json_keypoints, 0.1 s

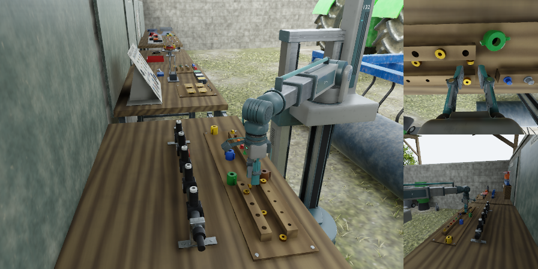R 488 -494 54, 0 1 -100, -100 -1 0, 31. Camera 1237 -783 568, -90 15 -41, 16 99 -1
{"arm": {"points": [487.7, -494.7, 174.3, 513.3, -493.6, 54.3, 462.0, -494.1, 54.3]}}

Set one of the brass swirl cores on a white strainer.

{"arm": {"points": [487.8, -494.6, 166.3, 513.3, -493.6, 46.3, 462.1, -494.0, 46.3]}}
